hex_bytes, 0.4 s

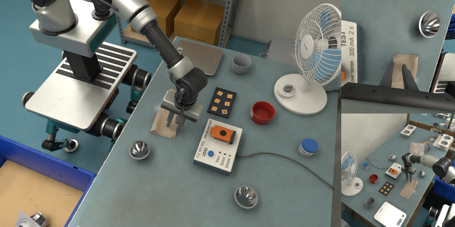R 7 858 526, -18 98 8, -91 -20 36, 28. Camera 890, -1 83 56, 100 1 0

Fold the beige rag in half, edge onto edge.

8A68C48519537FD7A7C84
